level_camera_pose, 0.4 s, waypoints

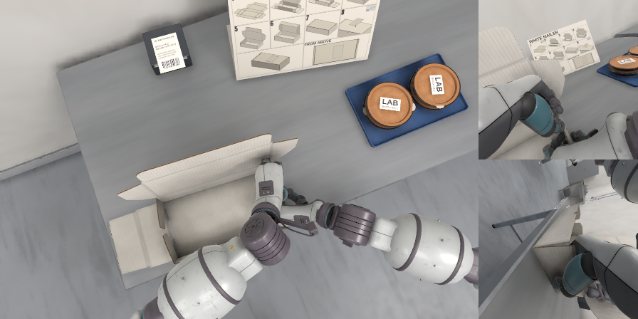R 118 1046 94, -23 73 64, -95 -1 -32, 9, tips 22 45 152, 29 74 153, 6 73 153. L 106 972 121, 24 96 14, 18 10 -98, 15, tips 18 -39 154, 30 -74 155, 6 -75 154. Base. Camera 1079, 0 98 18, 100 0 0
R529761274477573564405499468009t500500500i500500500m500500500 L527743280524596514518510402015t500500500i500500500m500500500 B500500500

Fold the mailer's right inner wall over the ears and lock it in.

R529760273477573565405498468000t503518493i500486495m500494498 L527742280523596514518510402019t501504500
